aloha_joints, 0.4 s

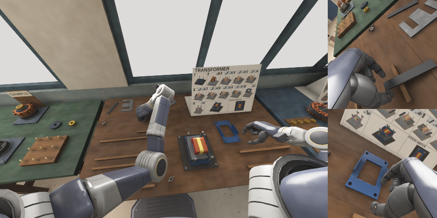R joints -55 -66 93 111 88 -67 -14, 310 -444 887, 1 18 -98, 100 -2 1, 24, tips 15 20 124, 15 74 125, 6 43 74, -10 41 66, -21 39 59. L joints -51 53 37 60 -71 -111 93, 512 67 845, 0 5 -100, -4 -100 -5, 16, tips 15 -25 124, 15 -68 125, 6 -43 73, -10 -40 65, -21 -39 59. Torso joints 524. Base. Camera 109 -11 1385, 65 -7 -76, -10 -99 0
[-0.884, 0.923, 0.644, 1.052, -1.241, -1.944, 1.615, 0.17, 0.015, -0.025, 0.124, 0.015, -0.068, 0.125, 0.006, -0.043, 0.073, -0.010, -0.040, 0.065, -0.021, -0.039, 0.059, -0.962, -1.158, 1.623, 1.929, 1.533, -1.167, -0.252, 0.25, 0.015, 0.020, 0.124, 0.015, 0.074, 0.125, 0.006, 0.043, 0.074, -0.010, 0.041, 0.066, -0.021, 0.039, 0.059, 0.524, 0.000, 0.000, 0.000]

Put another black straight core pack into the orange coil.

[-0.884, 0.922, 0.645, 1.052, -1.240, -1.943, 1.616, 0.18, 0.015, -0.025, 0.125, 0.015, -0.069, 0.125, 0.006, -0.043, 0.075, -0.010, -0.040, 0.067, -0.021, -0.040, 0.060, -0.962, -1.158, 1.623, 1.929, 1.533, -1.167, -0.252, 0.25, 0.015, 0.020, 0.124, 0.014, 0.073, 0.125, 0.006, 0.043, 0.074, -0.010, 0.041, 0.066, -0.021, 0.039, 0.059, 0.524, 0.000, 0.000, 0.000]
